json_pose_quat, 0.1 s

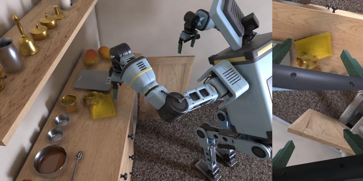R 497 32 880, 0 0 -100, 0 100 0, 110. L 387 639 959, 7 6 -100, -67 75 0, 110. Camera -258 1027 1687, 56 -43 -71, -61 -79 0
{"right": {"position": [0.497, 0.032, 0.880], "rotation": [0.000, 0.001, -1.000, 0.000], "gripper": 0.110}, "left": {"position": [0.387, 0.639, 0.959], "rotation": [0.043, -0.356, 0.933, 0.018], "gripper": 0.110}}

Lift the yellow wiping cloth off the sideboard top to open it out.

{"right": {"position": [0.498, 0.032, 0.880]}, "left": {"position": [0.385, 0.651, 0.966], "rotation": [0.049, -0.376, 0.925, 0.019]}}
